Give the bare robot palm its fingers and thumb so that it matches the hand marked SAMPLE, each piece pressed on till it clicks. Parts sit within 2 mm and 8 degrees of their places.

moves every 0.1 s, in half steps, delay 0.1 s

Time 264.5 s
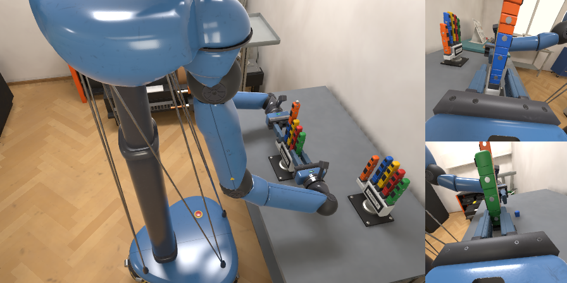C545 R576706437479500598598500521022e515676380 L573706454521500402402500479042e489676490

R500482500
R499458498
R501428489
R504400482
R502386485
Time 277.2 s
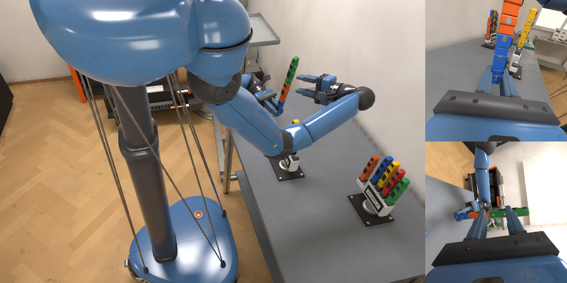C545 R577658482433530568475405517042e549657407 L572714503552513416415500447022e490675501

R513496557535464427500 L498530579507484504500
R513496557533462427500 L498528577505484503500
R515496556529460428500 L497524567505486503500
R515496556527460429500 L498520554505488503500
R515496556523458430500 L499512537503492503500
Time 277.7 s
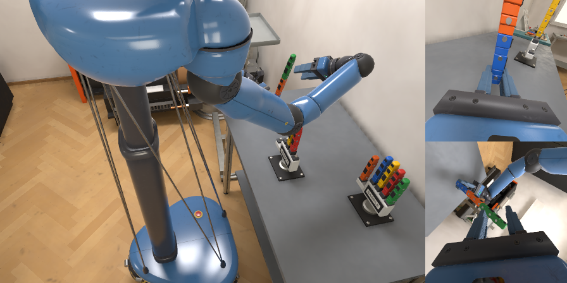C545 R581658498439556556422444471042e554645421 L571722524563520425423500436022e494671512

R516496554519456431500 L500506523501496502500
R516496545513460439500 L500502508500498500500
R514496536508466450500
R509496525503476466500
R506498515501486481500
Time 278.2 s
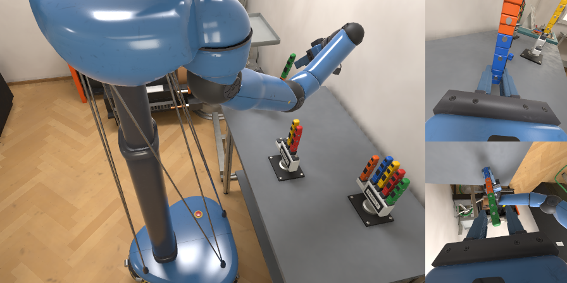C545 R585657510458578545423495436042e554635433 L571723528565521427426500433022e494671514

R502498508500494492500
R500500500
hold
L498498501
hold
